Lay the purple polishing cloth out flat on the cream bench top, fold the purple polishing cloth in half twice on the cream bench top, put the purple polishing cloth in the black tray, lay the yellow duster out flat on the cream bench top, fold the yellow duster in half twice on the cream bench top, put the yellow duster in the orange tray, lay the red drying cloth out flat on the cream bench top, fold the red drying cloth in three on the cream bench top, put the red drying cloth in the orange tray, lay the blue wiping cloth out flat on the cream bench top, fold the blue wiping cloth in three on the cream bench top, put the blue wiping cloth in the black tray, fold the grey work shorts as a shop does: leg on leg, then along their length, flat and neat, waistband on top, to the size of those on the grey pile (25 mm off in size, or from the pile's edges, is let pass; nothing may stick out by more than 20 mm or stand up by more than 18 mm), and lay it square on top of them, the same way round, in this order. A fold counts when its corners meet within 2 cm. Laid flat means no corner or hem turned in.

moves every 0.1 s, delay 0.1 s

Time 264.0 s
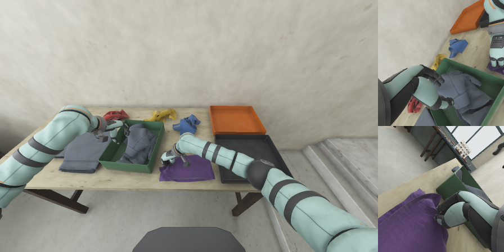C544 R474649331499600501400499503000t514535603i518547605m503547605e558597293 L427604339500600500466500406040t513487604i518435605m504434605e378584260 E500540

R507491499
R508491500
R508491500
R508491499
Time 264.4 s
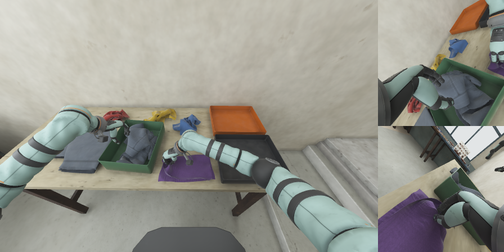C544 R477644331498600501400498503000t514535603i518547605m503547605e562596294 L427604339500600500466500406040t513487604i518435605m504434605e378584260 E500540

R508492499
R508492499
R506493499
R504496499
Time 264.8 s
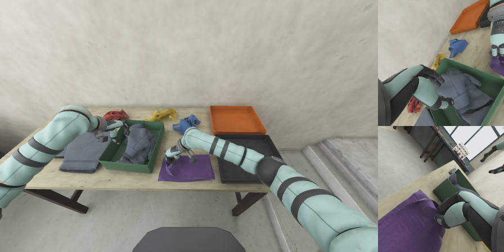C544 R480640331498600501400498503000t514535603i518547605m503547605e566594295 L427604339500600500466500406040t513487604i518435605m504434605e378584260 E500540

R502498500
hold
R501501499
hold
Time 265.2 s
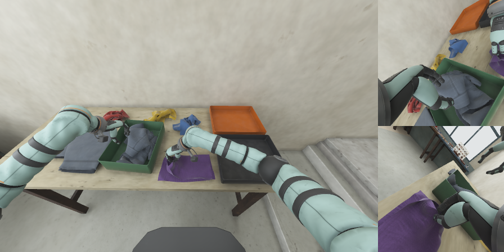C544 R481639331498600501400498503000t514535603i518547605m503547605e567594295 L427604339500600500466500406040t513487604i518435605m504434605e378584260 E500540

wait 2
R499502500
R497504500
R495507500
R493509501
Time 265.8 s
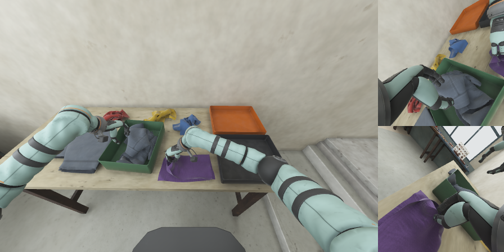C544 R480640331498600501400498502000t514535603i518547605m503547605e566594295 L427604339500600500466500406040t513487604i518435605m504434605e378584260 E500540

R492509500500500500500
R493509500
R492509500
R492509500
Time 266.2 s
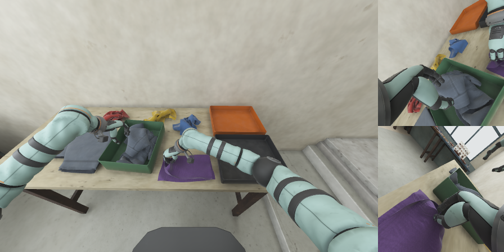C544 R477644332499600500400499502000t514535603i518547605m503547605e562595295 L427604339500600500466500406040t513487604i518435605m504434605e378584260 E500540

R493509500
R496511500
R497512499
R498511499
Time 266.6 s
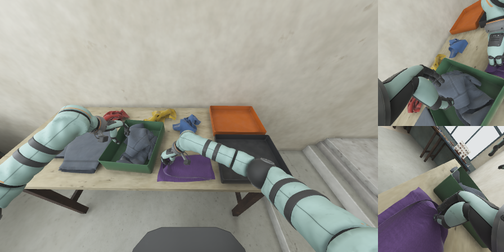C544 R474648332499600500400499502000t514535603i518547605m503547605e558596294 L427604339500600500467500406040t513487604i518435605m504434605e378584260 E500540

R498509499
R499507499
hold
hold
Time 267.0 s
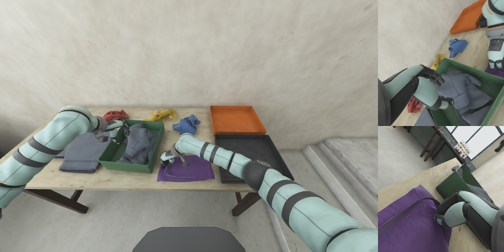C544 R473652332499600500400499502000t514535603i518547605m503547605e555597293 L427604339500600500466500406040t513487604i518435605m504434605e378584260 E500540

hold
hold
R500501500
R500502500
R501502499
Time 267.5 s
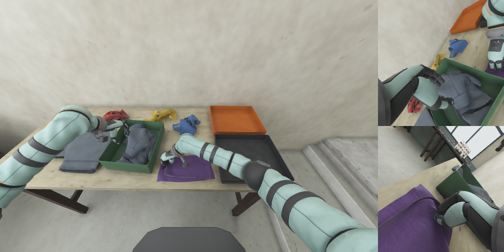C544 R472652332499600500400499502000t514535603i518547605m503547605e555597293 L427604339500600500466500406040t513487604i518435605m504434605e378584260 E500540

hold
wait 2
Rt499503499i499496499m500500499
Rt499493501i500505500m500508500
Rt499482502i500515501m500515501
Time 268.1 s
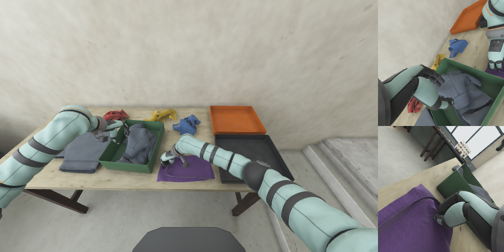C544 R473652332499600500400499502000t514535603i517547605m503548604e555598293 L427604339500600500466500406040t513487604i518435605m504434605e378584261 E500540

Rt499480501i500517500m500516501
Rt499485501
Ri500506500
hold
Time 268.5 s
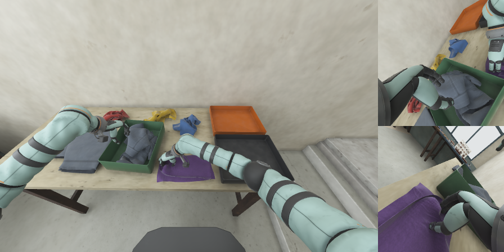C544 R473652332499600500400499502036t513515604i517564605m503564605e555598293 L427604339500600500466500406040t513487604i518435605m504434605e378584260 E500540

hold
hold
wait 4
R500497499 L501501497t500496500i500504500m500504500
R500493499 L502501496t500491500i500509500m500509500
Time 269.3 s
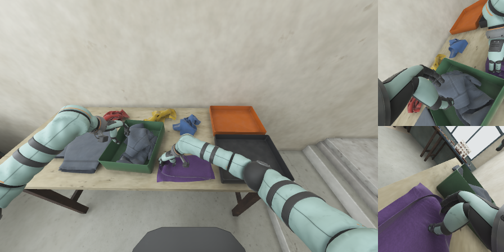C544 R473652332499600500400499502039t512513605i518565605m503565605e555598293 L427604339500600500466500406039t513487604i518435605m504434605e378584260 E500540

R501490500 L503501495t500488500i500512500m500512500
R501487501 L503501493t500489500i500506500m500511500
R501485502 L504502492501501501500t500497500i500506500m500506500
R500484501 L504502492t500497500m500503500
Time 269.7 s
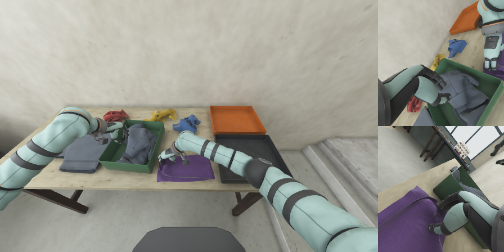C544 R473647333499600501400499502039t512513605i518565605m503565605e556596294 L428605337500600500466500406016t513475604i518445606m504447606e378584259 E500540

R502485501 L505502492t500499499i500502499m500501499
R505486501500502499500 L506503491t500494499i500504499m500503499
R515486502500509499500 L510504488t500501500i500501500m500501500e501505496
R525484502500515500500 L514505484t500497499i500504499m500502499
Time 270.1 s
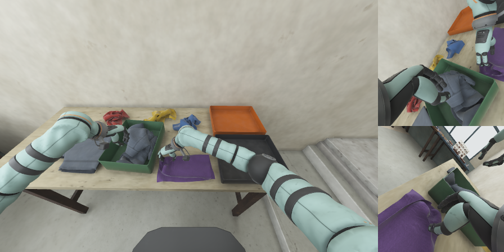C544 R476639334500600501400500509039t512513605i518565605m503565605e562593296 L431606332499600501466501406009t513472604i518450605m504450605e378586257 E500540

R529484502500517500500 L516505482t500492498i499506498m500502499
R529484502500518500500 L516505482t500500501i500499501m500499501
R528484502499518500500 L515505483i500496501m500498501
R527484503499517499500 L515506484
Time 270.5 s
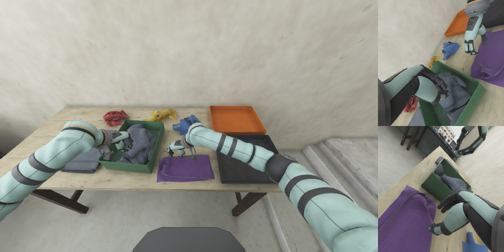C544 R486632335500600501405499532039t512513605i518565605m503565605e572592296 L437608326499600501466501406005t513469604i518452605m504450605e377587256 E500540

R527485503499517499500 L515506484
R528485503500518500500 L515506484
R529486500500518500500 L515506483501500499500
R531487497500517499500 L514507481502500499500
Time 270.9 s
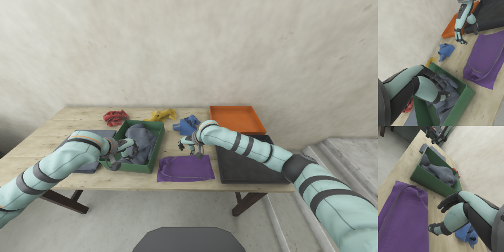C544 R499625337500600501418500557039t512513605i518565605m503565605e584589294 L443610319499600501466501406010t513472605i518449605m504449605e378589255 E500540

R534489494500517499500 L513509481505500498500e506517485
R536493491499518500500 L513511482507501497500e512528478
R539495491499518500500 L511509486506501498500e528544474
R537496492500516499500 L505505493e527536482
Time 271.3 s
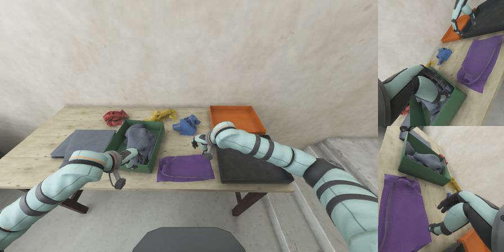C544 R514620334500600500436500577039t512513605i518565605m503565605e595587289 L449614312503600509465510407010t513472605i518449605m504449605e381597248 E500540

R523498495500510499500 L501502498500499500500
hold
hold
hold
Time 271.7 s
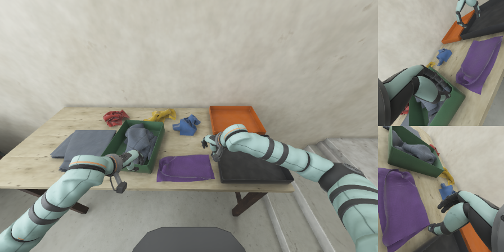C544 R522619333501600500446500584039t512513605i518565605m503565605e603585285 L450614311503599510466510406010t513472605i518449605m504449605e388606244 E500540

R500502499500500500500
hold
L500501499
R500501499
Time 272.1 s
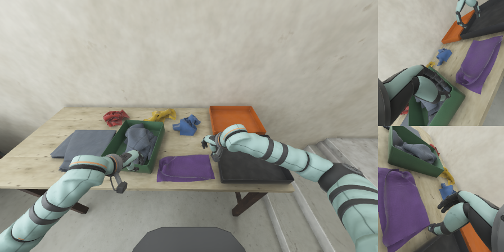C544 R522620333501600500446501584039t512513605i518565605m503565605e602586285 L450615311503599510466510406010t513472605i518449605m504449605e388606244 E500540

hold
L500502499
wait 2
L500502499 B496500500
B483500500
B470500500
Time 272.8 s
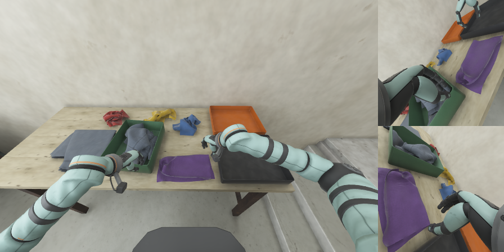C544 R522620332501600500446501584039t512513605i518565605m503565605e602586284 L450615311503599510466510406010t513472605i518449605m504449605e388606243 E500540

B463500500
B466500500
B479500500
hold
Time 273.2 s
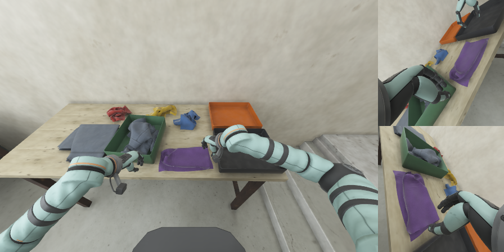C544 R522619333501600501446500584039t512513605i518565605m503565605e603586287 L450614311503599511466511407010t513472605i518449605m504449605e388607245 E500540

hold
hold
hold
hold
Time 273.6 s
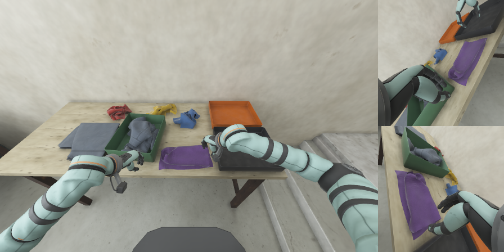C545 R522620332501600499446501584039t512513605i518565605m503565605e603585283 L450615311503600509466510406010t513472605i518449605m504449605e388606242 E500540

hold
hold
hold
L503506503t500497499m500501500
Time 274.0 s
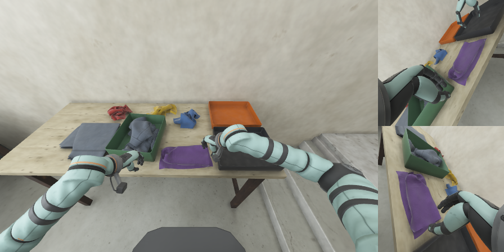C544 R522619333501600500446500584039t512513605i518565605m503565605e602586285 L450615311503599510466510406010t513472605i518449605m504449605e388606244 E500540

L507510506499499500500t500493498i500503499m500502499
L511515511499498500500t500498500i500501500m500501500
L514518515499497500500t500495498i500503499m500501499
L516520516499497501500t501492497i500505498m500503499
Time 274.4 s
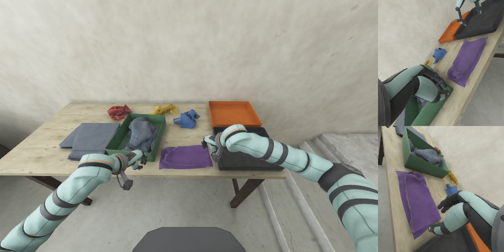C544 R522620333501600500446501584039t512513605i518565605m503565605e603586285 L453619315503600509468509406004t513468604i518450605m504451605e392609246 E500540

L516522516499497501500t500503501i500500501m500500501
L516522515499497500500m500499501
L516522514499498500500
L515521513499498500500
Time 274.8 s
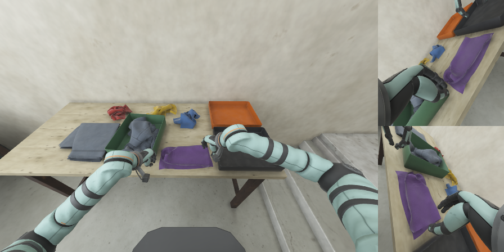C544 R522620333501600500446501584039t512513605i518565605m503565605e602586285 L459628322502600506472507404004t513468604i518451605m504451605e400614251 E500540

L512521512499498500500
L509520512
L507520511
L506521510
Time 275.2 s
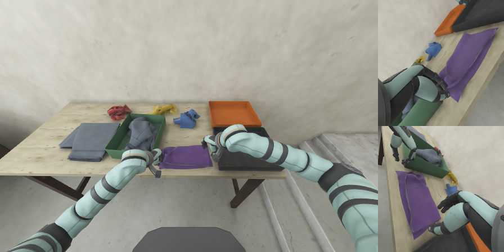C544 R522620333501600500446501584039t512513605i518565605m503565605e602586285 L465637328501600505475505403007t513470605i518451606m504450605e406616255 E500540

L505521510
L503518507
L502515503
L501512501
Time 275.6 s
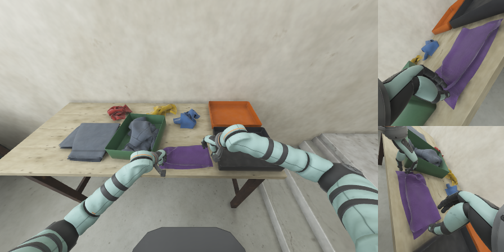C544 R522620333501600500446501584039t512513605i518565605m503565605e602586285 L467645332501600505474505403007t513470605i518451606m504450605e409617256 E500540

L500511500
L500510500
L499509500
L499508499
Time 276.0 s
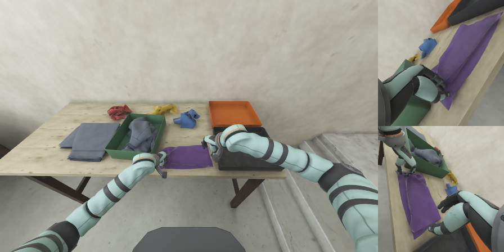C544 R522620333501600500446501584039t512513605i518565605m503565605e602586285 L467650333501600505474505403007t513470605i518451606m504451605e409618255 E500540

L499506499
hold
L499502499
hold
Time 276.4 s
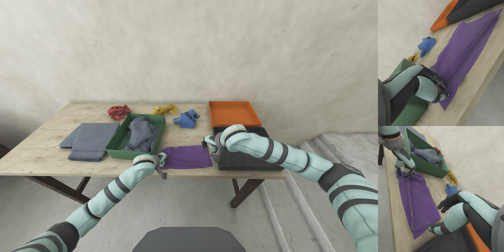C544 R522620333501600500446501584039t512513605i518565605m503565605e602586285 L467652333501600505474505403007t513470604i518451606m504451605e409618255 E500540

hold
Lt499501500
L500502499
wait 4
L500502498
L500502497
L500502494
L501502492t500502501
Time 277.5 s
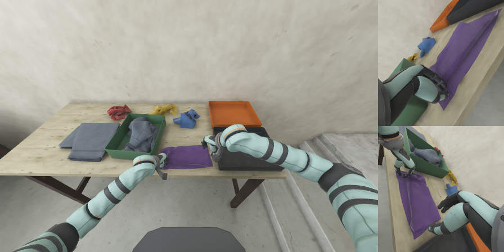C544 R522620333501600500446501584039t512513605i518565605m503565605e602586285 L467652332501600505474505403006t512469604i518451606m504451605e409618254 E500540

L502502491t500503501
L502502490
L502503490t501504501
L502503490
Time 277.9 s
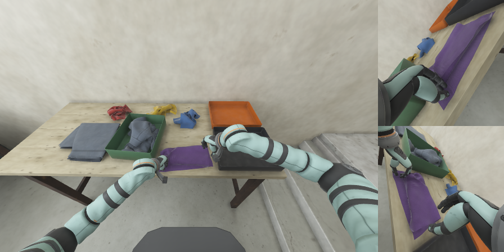C544 R522620333501600500446501584039t512513605i518565605m503565605e602586285 L468653329501600505474505403005t512469604i518451606m504451605e409619252 E500540

L502502490t501505502
L502502490
L502503490t501505501
L502503491t501505501
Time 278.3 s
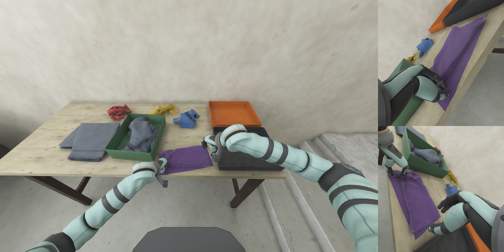C544 R522620333501600500446500584039t512513605i518565605m503565605e602586285 L469652325501600505474505403006t512470605i518451606m504451605e409620249 E500540

L502503491
L501503493
L500503495
hold
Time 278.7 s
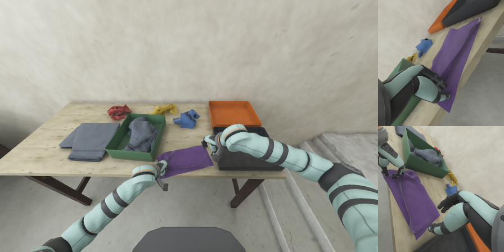C544 R522619333501600500446501584039t512513605i518565605m503565605e602586285 L469653322501600505474505403010t513474606i518451606m504451605e410620246 E500540

Lt500498499
Lt500497499
hold
Li500501499
R500502499t500503500i500497500m500498500
R502505500501503500500t500509500i500492500m500492500
R504508501502506501500t500513500i500488500m500488500
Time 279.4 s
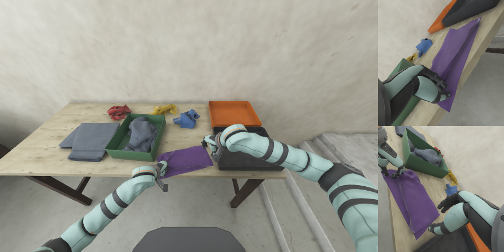C544 R522620333501600500446501584038t512514605i518565605m503565605e602586285 L469653322501600505474505403008t513472605i518451605m504451605e409620246 E500540

R505513502503509501500t500512500i500488500m500488500
R506518503503512501500t501504499i500497499m500499499 Li500499501
R507520503504513501500t500501500i500498500m500499500
R508520504504514501500t500501500i500498500m500499500
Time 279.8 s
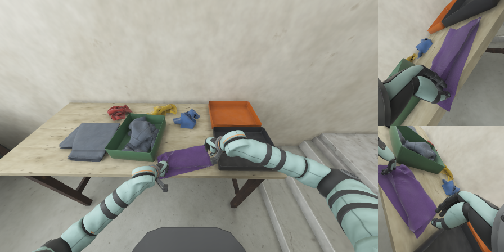C544 R524625334500600503458497591013t513527605i518552605m503553605e602590282 L469653322501600505474505403008t513471605i518451605m504451605e409620246 E500540

R508520504504514502500t500506499i500494499m500496500
R508521503505513501500t500502500i500498500
R507521503505513501500t500504499i500498499m500499500
R507520503504513501500t500499500i500501500m500499500
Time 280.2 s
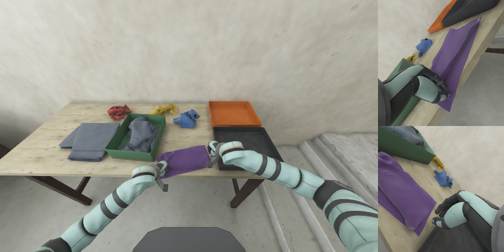C544 R528633336499600510478490597008t513529604i518549605m503551605e601598277 L469653322501600505474505403008t513471605i518451605m504451605e409620246 E500540

R505520502502508501500
R504521500
R503521499 Li500499500
R503521499
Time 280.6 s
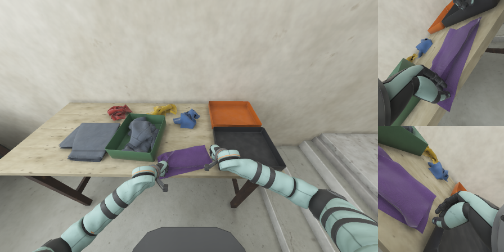C544 R530641338499599513490487599009t513529604i518550605m503550605e599603273 L469653322501600505474505403008t513471605i518451605m504450605e409620246 E500540

R502517499e500502498
R500513500
R500512500
R500511499
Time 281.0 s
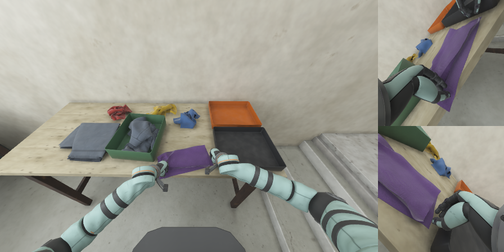C544 R531648338499599513490487599009t513529604i518550605m503550605e598604271 L469652322501600505474505403008t513471605i518451605m504450605e409620246 E500540

R500509499 Lm500501500
R500507499
R500505499
hold
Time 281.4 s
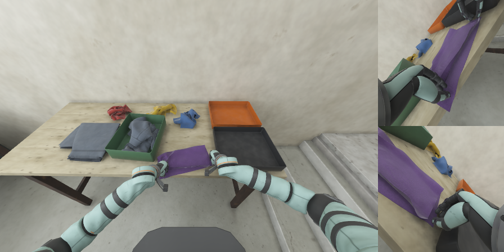C544 R531652338499599513490487599009t513529604i518550605m503550605e598605271 L469653322501600505474505403008t513471605i518451605m504451605e409620246 E500540

hold
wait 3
R499502499
Lm499500500
hold
